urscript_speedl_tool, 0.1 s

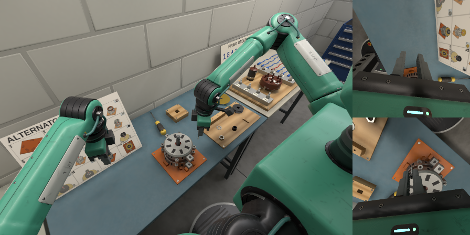R 108 540 451, 0 100 0, -9 0 -100, 8. L -228 486 292, 0 100 0, -28 0 96, 24. Base. Camera 700, 1 71 70, 100 -1 0

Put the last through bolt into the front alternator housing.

speedl(in_tool([-0.041, 0.075, 0.021, 0.00, 0.00, 0.00]), a=5) # right
rq_move(255) # right
speedl(in_tool([0.000, 0.000, 0.000, 0.00, 0.00, 0.00]), a=5) # left
rq_move(200) # left
set_base([0.000, 0.000, 0.00])
